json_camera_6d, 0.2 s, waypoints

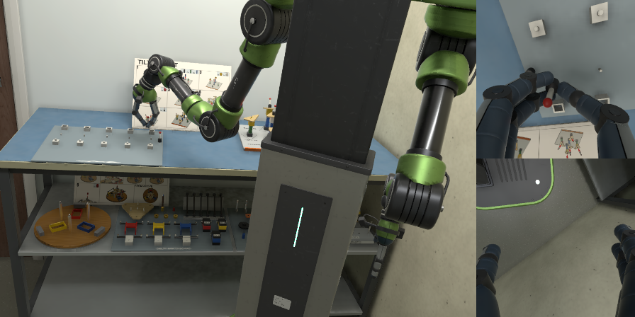R 434 303 1262, -4 81 59, 37 -53 76, 126, tips 0 -75 146, 12 74 147, -12 74 147. L -353 -138 1564, -3 91 42, -99 -9 13, 1, tips 0 10 144, 12 -11 146, -12 -7 145. Base. Camera 1509, 12 -90 -42
{"right": {"position": [0.434, 0.303, 1.262], "rotation": [-0.926, -0.253, 0.279, 0.374, -0.533, 0.759], "gripper": 0.126, "thumb": [0.000, -0.075, 0.146], "index": [0.012, 0.074, 0.147], "middle": [-0.012, 0.074, 0.147]}, "left": {"position": [-0.353, -0.138, 1.564], "rotation": [-0.153, 0.415, -0.897, -0.988, -0.091, 0.127], "gripper": 0.001, "thumb": [0.000, 0.010, 0.144], "index": [0.012, -0.011, 0.146], "middle": [-0.012, -0.007, 0.145]}, "base": [0.000, 0.000, 0.000]}

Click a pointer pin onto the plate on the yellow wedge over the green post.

{"right": {"position": [0.434, 0.303, 1.262], "rotation": [-0.926, -0.254, 0.279, 0.374, -0.533, 0.759], "gripper": 0.126, "thumb": [0.000, -0.075, 0.146], "index": [0.012, 0.074, 0.147], "middle": [-0.012, 0.074, 0.147]}, "left": {"position": [-0.294, -0.157, 1.582], "rotation": [-0.232, 0.421, -0.877, -0.972, -0.076, 0.221], "gripper": 0.000, "thumb": [0.000, -0.002, 0.139], "index": [0.012, 0.002, 0.141], "middle": [-0.012, 0.001, 0.142]}, "base": [0.000, 0.000, 0.000]}
